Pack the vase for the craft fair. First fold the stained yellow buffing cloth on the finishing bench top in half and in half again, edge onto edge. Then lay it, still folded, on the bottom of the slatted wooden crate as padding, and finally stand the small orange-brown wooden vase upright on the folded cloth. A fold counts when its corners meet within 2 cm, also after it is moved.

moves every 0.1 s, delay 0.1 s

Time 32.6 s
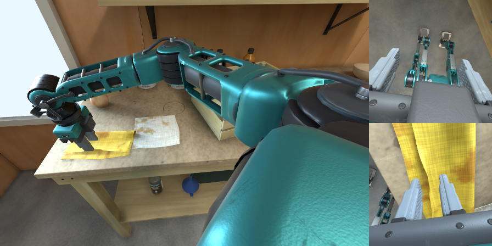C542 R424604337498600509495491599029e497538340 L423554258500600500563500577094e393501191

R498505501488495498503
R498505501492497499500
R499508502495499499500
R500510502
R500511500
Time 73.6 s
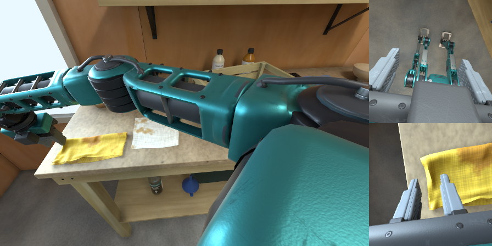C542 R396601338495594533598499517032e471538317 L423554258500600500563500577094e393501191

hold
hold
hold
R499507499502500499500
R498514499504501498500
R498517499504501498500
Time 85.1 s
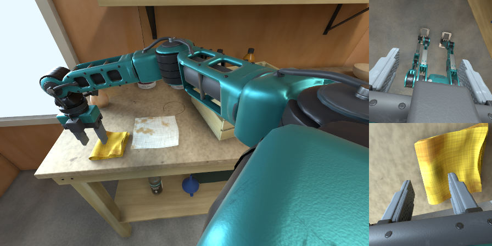C542 R426606340503600500600497504054e497538340 L423554258500600500563500577094e393501191

R501513500
R500513500
R500511500500500500491
R502506500
R504502500500500500483
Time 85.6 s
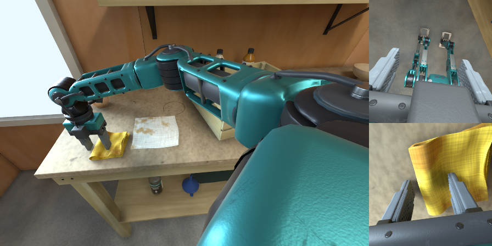C542 R427612340503600500600497503045e496541340 L423554258500600500563500577094e393501191

R505503501500500499500
R505503500500500499490
R506503500
R505503500500499499490
R506503500
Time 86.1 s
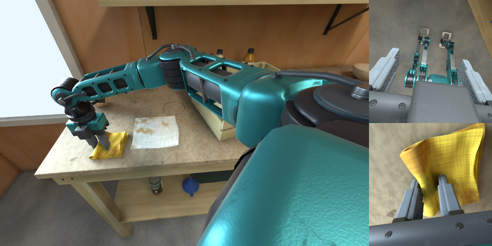C542 R429612340505600500600495503023e498540341 L423554258500600500563500577094e393501191

R505503500500500498490
R506503501
R505503500500500498495
R506503501500500497495
R506503501500500497500
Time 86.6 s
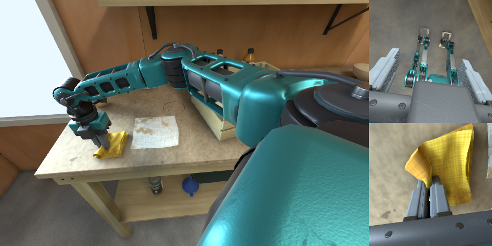C542 R432611340509600500600491503008e499540341 L423554258500600500563500577094e393501191

hold
R503502500
hold
hold
R504495500
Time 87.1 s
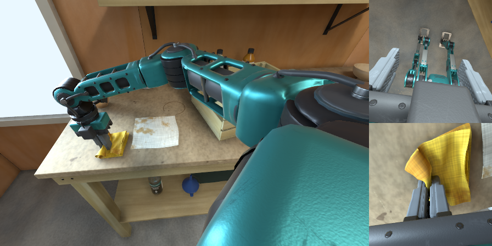C542 R433611340510600500599490503008e499540341 L423554258500600500563500577094e393501191

R506488501
R505483501
R504484500
R503491500
R501497500
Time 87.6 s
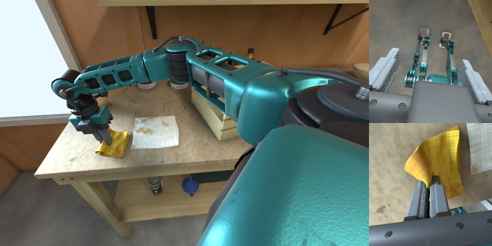C542 R435605341510599501599490503008e502536343 L423554258500600500563500577094e393501191

hold
hold
R501493500501497499500
R503485500501494499500
R506477501502489498500
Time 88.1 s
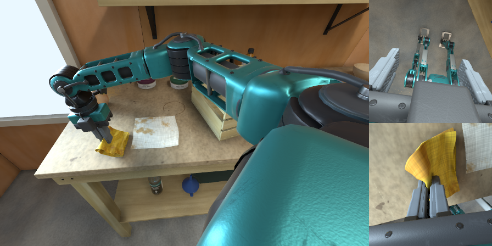C542 R436600341511599502599488510008e503535344 L423554258500600500563500577094e393501191

R509470503503485498500
R515467507504484497500
R522467511504483497500
R531470517503484497500
R538474522503486497500
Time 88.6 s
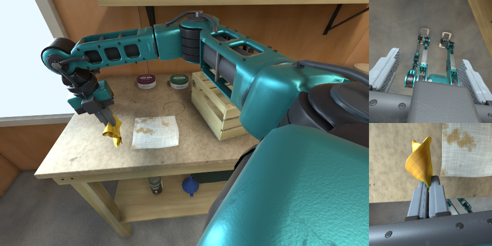C542 R447584346513598512592483536006e512525347 L423554258500600500563500577094e393501191

R540476524503486498500
R540476524503486498500
R541475524503486497500
R540476524503486497500e541491500
R540476524503486497500e541494498
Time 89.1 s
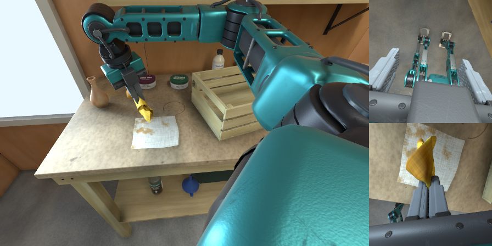C542 R469570359512597522578477558006e536520350 L423554258500600500563500577094e393501191

R540476524503486497490e540497496
R540476525503486498500e539499494
R540476524503486497500
R540476524503486497500
R540477524503486497500
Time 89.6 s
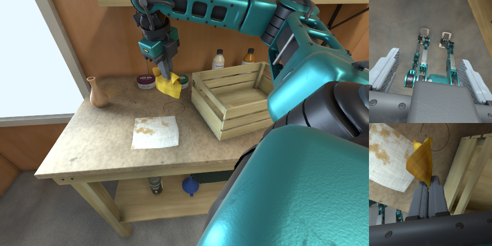C542 R494556374509594532556469577005e558521346 L423554258500600500563500577094e393501191

R541480525503485498500
R542485526503485497500
R541492525503484497500
R540497525504483497500
R541502525504482497500
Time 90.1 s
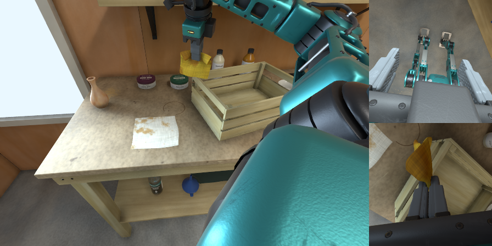C542 R517550388502592539529462588005e575527338 L423554258500600500563500577094e393502191

R541506525504482497500
R541507525504482497500
R541507525504482497500e520516481
R541508524504482497500e516516484
R540507525504482497500e514512485
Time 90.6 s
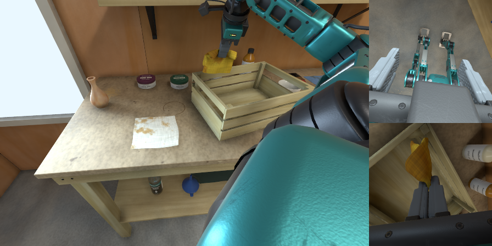C542 R540554402492589545497455589005e588535328 L423554258500600500563500577094e393501191

R540508524504482497500e511510487
R539510523504482497500
R533517520504484497500
R526526516503487497500
R516538509502493498500
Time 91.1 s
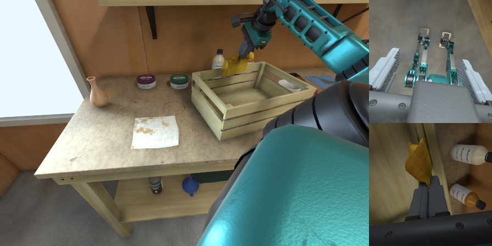C542 R558564413483587547470450581005e593539323 L423554258500600500563500577094e393501191

R508547504e506509491
R503548501e505510491
R500543499500499500500
R501537494497499499500
R504532489494500498500
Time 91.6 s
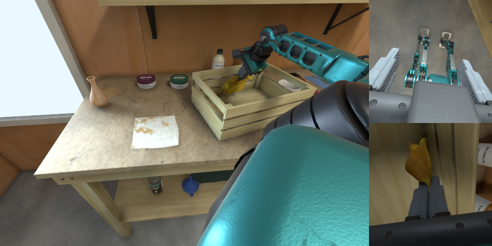C542 R560588412484588545468453582005e595542319 L423554258500600500563500577094e393501191

R507527481490500497500
R510522473487500496500e503502495
R511518470486500495500e502502497
R510517472486500495500e501499499
R509517476487500496500e500498501
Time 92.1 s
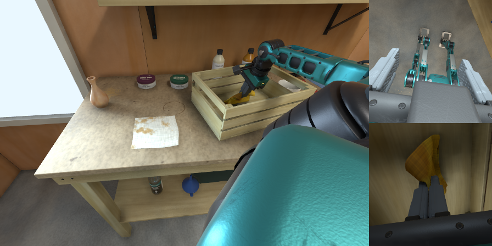C542 R565599399491596525466474590005e596542317 L423554258500600500563500577094e393501191

R508516481489500496500
R505515487493500498500
R502514492496500499500
R501509496
hold
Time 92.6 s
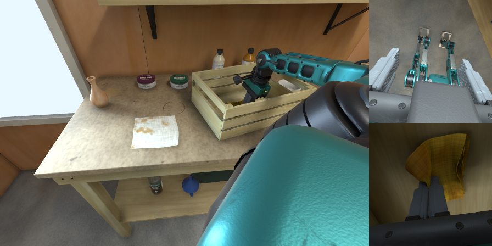C542 R567606393495599513465486593005e596541318 L423554258500600500563500577094e393501191

hold
hold
hold
R500500500500500500511
hold
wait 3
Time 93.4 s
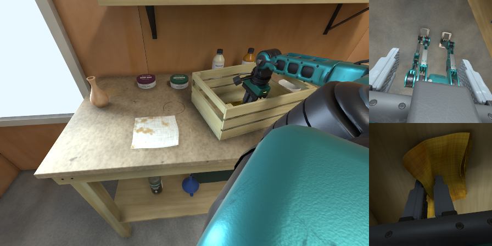C542 R567606393495599513465486593016e596541318 L423554258500600500563500577094e393501191

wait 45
R500500500500500500510
hold
hold
hold
hold
hold
hold
hold
R500498500
R501491499
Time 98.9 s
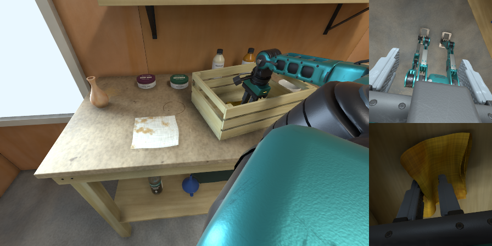C542 R567606393495599513465486593026e596541318 L423554258500600500563500577094e393501191

R501482499500500500506
R500474500501500500500
R499468502503500501520e502501497
R498461505505500502500e502503496
R497457508506500502514e500503499
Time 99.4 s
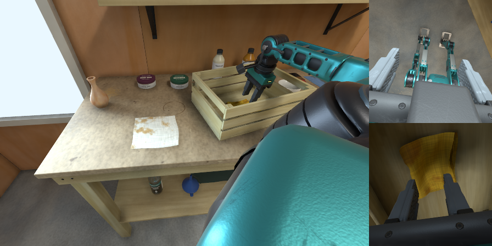C542 R567588394492598519466480592053e597541316 L423554258500600500563500577094e393501191

R497465507506500501500
R497476506504500501500
R499488503502500501500
R500496501
hold
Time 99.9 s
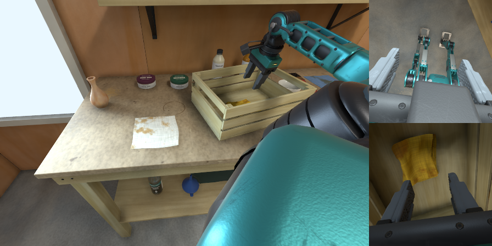C542 R566579396491597524466474590055e597541316 L423554258500600500563500577094e393501191

hold
R500492499
R499483498
R489477498500501502500
R476477499500503505500
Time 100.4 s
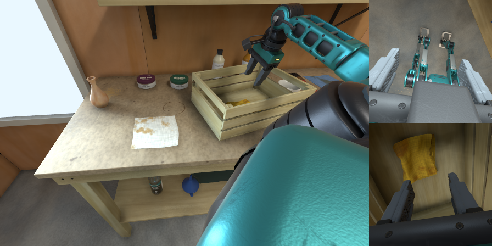C542 R564572395490597524467474591055e597540317 L423554258500600500563500577094e393501191

R464484500500506509500
R456492501500509512500e493502509
R450496501500509513500
R447497502501509514500
R447498502501509514500
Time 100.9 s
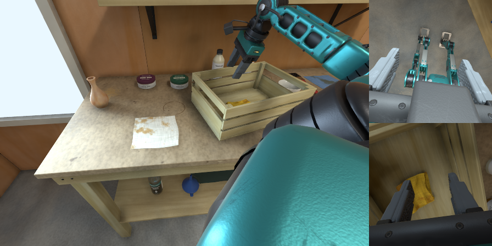C542 R536567396471592528490468594055e593539322 L423554258500600500563500577094e393501191

R447498501500509514500
R447498502500509514500
R447498502500509514500
R448498502501509514500
R448497502501509513500
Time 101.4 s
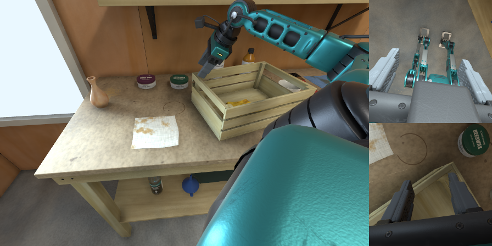C542 R507566397454581535515468594055e587535329 L423554258500600500563500577094e393501191

R448497503501509513500
R448497503501509514500
R448497503501509514500
R448497503500510514500
R448497503500510514500
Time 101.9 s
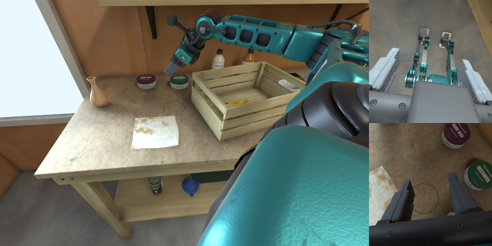C542 R477564398442568545539476589055e576530338 L423554258500600500563500577094e393501191

R449498503501509514500e470489516
R449499503501509514500e467487516
R449499503501510514500e463492516
R450502503501508511500e459498515
R450504503501506509500e457501513
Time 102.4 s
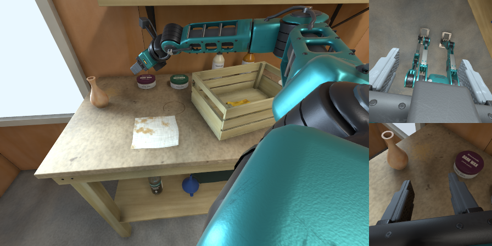C542 R449565399435553555557486581055e556525347 L423554258500600500563500577094e393501191

R450505503501506508500e453504511
R450506503501506508500e452508508
R451507504501506508500e453509504
R452508504501506508500
R453507503501505507500
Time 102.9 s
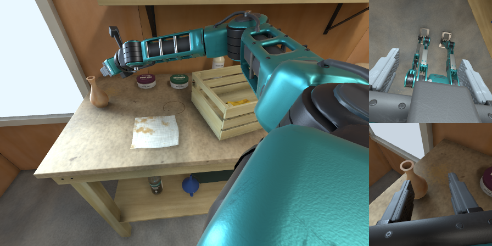C542 R421568400434543562567496574055e530529350 L423553258500600500563500577094e393501191

R458507503501505507500
R469506503501504505500
R480504502500503503500
R491501502500502502500
hold
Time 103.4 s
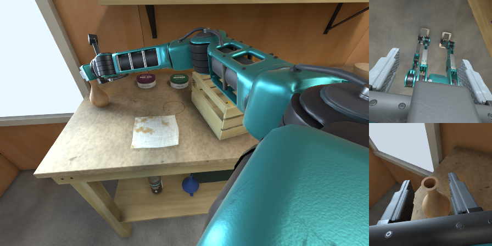C542 R408571401434538565571500571055e514535348 L423553258500600500563500577094e393501191

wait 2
R500500500
hold
R497503502500500499500
R493508506498500498500
R489514509496500496500
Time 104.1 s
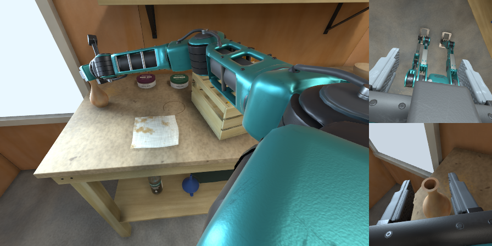C542 R407571402435539565571500571055e511535347 L423553258500600500563500577094e393501191

R486518510495500495500
R486517511496500496500
R488513510498500498500
R490511509499500499500
R491509509
